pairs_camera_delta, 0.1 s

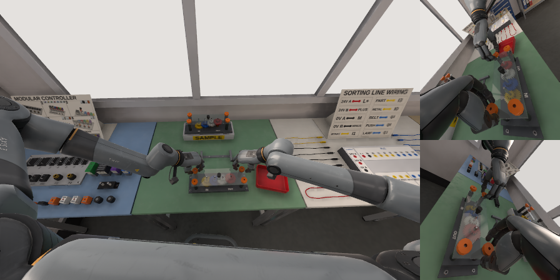R 153 136 667, 1 63 78, -90 -33 27, 32, tips 16 22 124, 26 72 125, 6 70 124, -13 40 61. L -71 142 662, -1 61 79, -87 39 -31, 21, tips 18 -27 123, 25 -65 124, 6 -64 124, -13 -40 63. Base. Camera 1506, 0 -63 -78

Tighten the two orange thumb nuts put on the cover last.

R: position x=+0 y=-1 z=+1 rotation rx=-0.4 ry=-13.6 rz=-16.6 grip=+1 thumb thumb_x=+1 thumb_y=+0 thumb_z=+0 index index_x=+0 index_y=+1 index_z=+0 middle middle_x=+0 middle_y=+1 middle_z=+0 ring ring_x=+0 ring_y=+0 ring_z=+4 | L: position x=+1 y=-2 z=+1 rotation rx=-0.6 ry=+13.7 rz=+17.1 grip=-15 thumb thumb_x=-1 thumb_y=-9 thumb_z=-2 index index_x=+0 index_y=+3 index_z=-1 middle middle_x=+0 middle_y=+4 middle_z=-1 ring ring_x=+0 ring_y=+0 ring_z=-2 | base forward=+0 left=+0 turn_left=+0.0
